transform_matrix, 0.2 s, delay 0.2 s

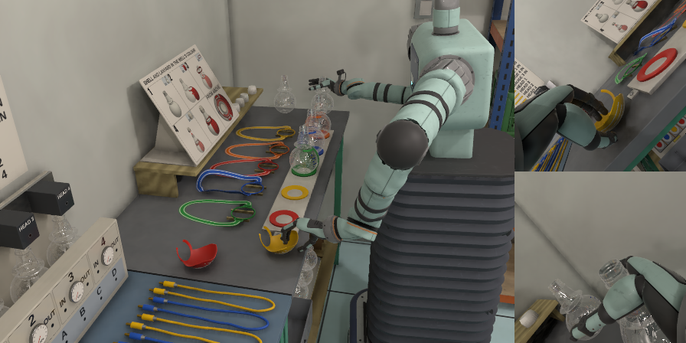R 416 -622 923, 99 7 -14, 6 -100 -4, 81, tips 13 -9 104, 20 87 105, 5 88 106. L 388 353 829, 48 -11 -87, -85 19 -50, 28, tips 12 -19 105, 20 -59 106, 5 -59 105. Base. Camera 270 1400 1596, 17 -87 -47, -98 -17 -5
right matrix: 0.147 0.064 0.987 0.416 -0.029 -0.997 0.069 -0.622 0.989 -0.038 -0.145 0.923; gripper: 0.081; thumb: 0.013 -0.009 0.104; index: 0.020 0.087 0.105; middle: 0.005 0.088 0.106
left matrix: -0.220 -0.847 0.485 0.388 -0.976 0.189 -0.111 0.353 0.003 -0.497 -0.868 0.829; gripper: 0.028; thumb: 0.012 -0.019 0.105; index: 0.020 -0.059 0.106; middle: 0.005 -0.059 0.105
base: 0.000 0.000 0.000

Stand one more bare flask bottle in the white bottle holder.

right matrix: 0.147 0.064 0.987 0.416 -0.029 -0.997 0.069 -0.622 0.989 -0.038 -0.144 0.923; gripper: 0.058; index: 0.020 0.061 0.107; middle: 0.003 0.057 0.102
left matrix: -0.220 -0.847 0.485 0.388 -0.976 0.189 -0.112 0.353 0.003 -0.497 -0.867 0.828; gripper: 0.027; thumb: 0.013 -0.019 0.105
